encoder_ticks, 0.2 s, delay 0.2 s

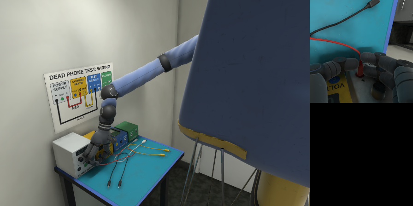R joints 66 22 -100 102 -52 -20 66, 608 142 42, 2 38 -92, -6 92 38, 4, tips 0 -16 159, 15 7 160, -15 14 161. Torso joints 916. Camera -67 614 660, 53 -77 -35, -82 -57 1
2802,2294,907,3204,1460,1816,2801,4,0,-16,159,15,7,160,-15,14,161,916

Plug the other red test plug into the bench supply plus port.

2801,2294,907,3207,1460,1813,2802,0,0,-14,158,15,5,159,-15,12,160,916
